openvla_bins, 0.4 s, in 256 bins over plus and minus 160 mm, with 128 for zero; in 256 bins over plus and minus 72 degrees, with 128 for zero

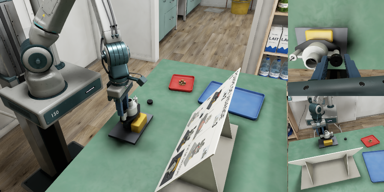R -78 49 861, 4 81 59, -34 56 -75, 35. Camera 674, -4 -81 -59

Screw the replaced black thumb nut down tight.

128 128 128 128 128 128 1
